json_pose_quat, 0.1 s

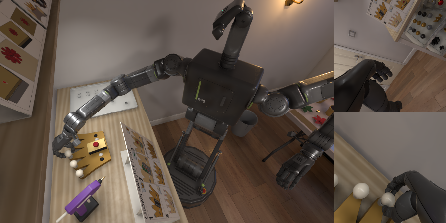R 535 -533 63, 0 0 -100, 87 -49 0, 27, tips 14 25 124, 24 66 126, 6 67 125, -10 40 58, -21 40 53. L 113 434 162, 36 27 -89, -77 63 -11, 60, tips 15 -9 124, 21 -84 125, 4 -84 125, -12 -85 122, -27 -84 111. Base. Camera 632 90 896, -58 -31 -75, -53 85 5
{"right": {"position": [0.535, -0.533, 0.063], "rotation": [0.002, -0.863, -0.506, -0.002], "gripper": 0.027, "thumb": [0.014, 0.025, 0.124], "index": [0.024, 0.066, 0.126], "middle": [0.006, 0.067, 0.125], "ring": [-0.010, 0.040, 0.058], "little": [-0.021, 0.040, 0.053]}, "left": {"position": [0.113, 0.434, 0.162], "rotation": [0.226, -0.428, 0.874, 0.046], "gripper": 0.060, "thumb": [0.015, -0.009, 0.124], "index": [0.021, -0.084, 0.125], "middle": [0.004, -0.084, 0.125], "ring": [-0.012, -0.085, 0.122], "little": [-0.027, -0.084, 0.111]}, "base": [0.000, 0.000, 0.000]}

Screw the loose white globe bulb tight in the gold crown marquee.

{"right": {"position": [0.534, -0.533, 0.062], "rotation": [0.002, -0.953, -0.303, 0.001], "gripper": 0.012, "thumb": [0.017, 0.044, 0.119], "index": [0.022, 0.055, 0.123], "middle": [0.006, 0.059, 0.123], "ring": [-0.010, 0.041, 0.057], "little": [-0.021, 0.041, 0.051]}, "left": {"rotation": [0.225, -0.428, 0.874, 0.045], "index": [0.021, -0.084, 0.126], "ring": [-0.012, -0.086, 0.122], "little": [-0.028, -0.087, 0.109]}}
